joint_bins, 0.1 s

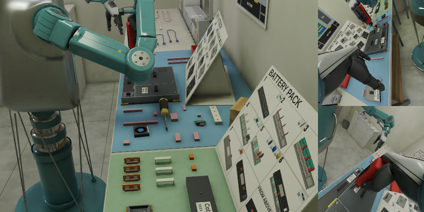R joints 68 31 -39 120 91 -89 -8, 397 -58 216, -5 11 -99, 7 99 11, 35, tips 17 14 124, 21 64 126, 5 64 125. L joints 64 82 -47 125 108 -65 -30, 396 273 170, 1 0 -100, -37 93 -1, 62, tips 15 5 125, 15 -99 126, 6 -43 74. Torso joints 249. Base. Camera 31 -1435 624, 28 85 -45, 94 -34 -5

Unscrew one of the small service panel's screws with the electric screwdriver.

123 136 133 132 133 128 124 55 128 128 128 128 128 128 128 128 128 128 128 128 128 128 128 127 164 128 128 128 128 128 128 128 128 128 128 128 128 128
